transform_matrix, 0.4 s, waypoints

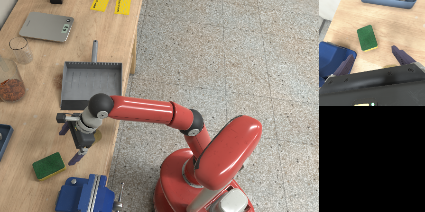R 349 499 964, 12 60 -79, 97 -24 -3, 110. Camera -80 560 1857, 35 -40 -85, -63 -77 10
matrix: 0.213 0.970 0.121 0.349 0.766 -0.242 0.595 0.499 0.606 -0.034 -0.795 0.964; gripper: 0.110

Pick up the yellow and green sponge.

matrix: 0.113 0.989 0.095 0.352 0.758 -0.148 0.635 0.542 0.642 0.001 -0.767 0.963
